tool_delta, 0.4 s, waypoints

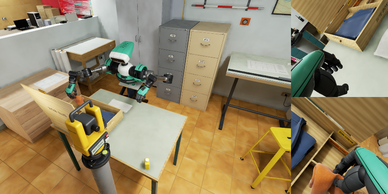R -679 872 1206, 6 99 13, -44 15 -89, 7, tips 9 27 124, 22 47 124, 4 51 127, -13 48 121, -28 50 110. L -50 858 1141, -3 100 -2, 83 3 56, 41, tips 15 -19 124, 21 -74 125, 4 -75 125, -12 -75 122, -28 -78 109. Base. Camera 1862, -1 59 81, 100 1 0

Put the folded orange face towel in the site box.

R497577523497500503493t507521494i498491496m501491496r501500500l500500500 L500500500500500500499t500500500i500500500m500500500r500500500l500500500 B500500500
